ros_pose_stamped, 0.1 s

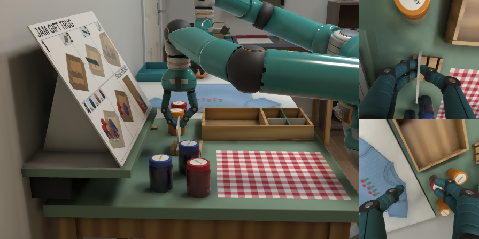R 523 -254 177, 0 0 -100, 38 93 0, 58, tips 0 -38 145, 12 37 146, -12 37 146. L 586 -23 70, 1 0 -100, -100 -1 -1, 0, tips 0 8 144, 12 -7 146, -12 -7 146. Base. Camera 508 1115 427, 6 -95 -29, -100 -6 -1
right_pose: {position: {x: 0.5235, y: -0.2544, z: 0.1767}, orientation: {x: 0.192, y: 0.981, z: -0.002, w: 0.001}}
right_gripper: {position: 0.0577}
right_thumb: {thumb_x: 0.0000, thumb_y: -0.0381, thumb_z: 0.1453}
right_index: {index_x: 0.0115, index_y: 0.0368, index_z: 0.1463}
right_middle: {middle_x: -0.0115, middle_y: 0.0368, middle_z: 0.1463}
left_pose: {position: {x: 0.5856, y: -0.0231, z: 0.0705}, orientation: {x: -0.712, y: 0.702, z: -0.004, w: 0.005}}
left_gripper: {position: 0.0000}
left_thumb: {thumb_x: 0.0000, thumb_y: 0.0076, thumb_z: 0.1444}
left_index: {index_x: 0.0115, index_y: -0.0070, index_z: 0.1459}
left_middle: {middle_x: -0.0115, middle_y: -0.0071, middle_z: 0.1460}
base: {forward: 0.0000, left: 0.0000, turn_left: 0.000}

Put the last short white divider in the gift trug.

right_pose: {position: {x: 0.5234, y: -0.2545, z: 0.1767}, orientation: {x: 0.192, y: 0.981, z: -0.002, w: 0.001}}
right_gripper: {position: 0.0582}
right_thumb: {thumb_x: 0.0000, thumb_y: -0.0384, thumb_z: 0.1454}
right_index: {index_x: 0.0115, index_y: 0.0371, index_z: 0.1463}
right_middle: {middle_x: -0.0115, middle_y: 0.0371, middle_z: 0.1463}
left_pose: {position: {x: 0.5561, y: -0.0413, z: 0.0910}, orientation: {x: -0.777, y: 0.629, z: -0.006, w: 0.009}}
left_thumb: {thumb_x: 0.0000, thumb_y: -0.0190, thumb_z: 0.1276}
left_index: {index_x: 0.0115, index_y: 0.0145, index_z: 0.1345}
left_middle: {middle_x: -0.0115, middle_y: 0.0144, middle_z: 0.1345}
base: {forward: -0.0002, left: 0.0000, turn_left: 0.000}
